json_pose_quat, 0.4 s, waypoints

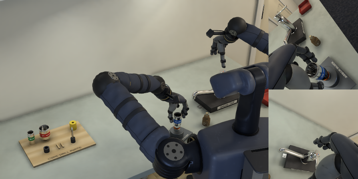R 640 -160 1171, 0 0 -100, 100 0 0, 96, tips 15 -12 123, 21 106 124, 4 106 125, -13 107 122, -28 104 102. L 538 48 970, -1 -1 -100, -40 92 -1, 46, tips 15 -17 125, 24 -77 125, 6 -78 125, -10 -40 66, -21 -39 60. Camera -918 562 2101, 82 -19 -54, -23 -97 -1
{"right": {"position": [0.640, -0.160, 1.171], "rotation": [0.000, -0.707, -0.707, 0.001], "gripper": 0.096, "thumb": [0.015, -0.012, 0.123], "index": [0.021, 0.106, 0.124], "middle": [0.004, 0.106, 0.125], "ring": [-0.013, 0.107, 0.122], "little": [-0.028, 0.104, 0.102]}, "left": {"position": [0.538, 0.048, 0.970], "rotation": [0.006, 0.203, -0.979, 0.004], "gripper": 0.046, "thumb": [0.015, -0.017, 0.125], "index": [0.024, -0.077, 0.125], "middle": [0.006, -0.078, 0.125], "ring": [-0.010, -0.040, 0.066], "little": [-0.021, -0.039, 0.060]}}

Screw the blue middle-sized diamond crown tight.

{"left": {"position": [0.537, 0.047, 0.970], "rotation": [0.005, 0.283, -0.959, 0.006], "little": [-0.021, -0.040, 0.059]}}
